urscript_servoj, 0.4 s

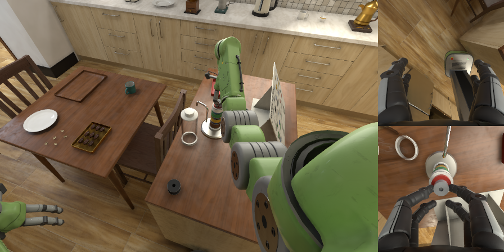R joints 27 52 4 56 114 150 146, 594 -476 204, -6 -4 -100, 55 -84 0, 26, tips 18 -20 148, 18 22 148, -18 17 147, -18 -18 147. L joints 18 -36 94 59 70 -159 142, 416 307 202, 0 0 -100, 0 -100 0, 126, tips 18 74 147, 18 -74 147, -18 -74 147, -18 74 147. Torso joints 836. Base. Head -28 50. Camera 102 -37 799, 57 -30 -77, -47 -88 0
servoj([0.4724, 0.9159, 0.0656, 0.9723, 1.9939, 2.6239, 2.5544]) # right
rq_move(203) # right
set_thumb([0.018, -0.020, 0.148]) # right
set_index([0.018, 0.022, 0.148]) # right
set_middle([-0.018, 0.017, 0.147]) # right
set_ring([-0.018, -0.018, 0.147]) # right
servoj([0.3180, -0.6310, 1.6407, 1.0316, 1.2216, -2.7817, 2.4740]) # left
rq_move(0) # left
set_thumb([0.018, 0.074, 0.147]) # left
set_index([0.018, -0.074, 0.147]) # left
set_middle([-0.018, -0.074, 0.147]) # left
set_ring([-0.018, 0.074, 0.147]) # left
set_torso([0.836])
set_base([0.000, 0.000, 0.0000])
set_head([-0.4894, 0.8714])

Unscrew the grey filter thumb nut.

servoj([0.4722, 0.9083, 0.0874, 0.9524, 2.0323, 2.5679, 2.2962]) # right
rq_move(234) # right
set_thumb([0.018, -0.008, 0.144]) # right
set_index([0.018, 0.008, 0.143]) # right
set_middle([-0.018, 0.005, 0.143]) # right
set_ring([-0.018, -0.008, 0.143]) # right
servoj([0.3178, -0.6300, 1.6404, 1.0308, 1.2215, -2.7817, 2.4741]) # left
set_base([0.000, 0.000, -0.0001])
set_head([-0.4870, 0.8713])
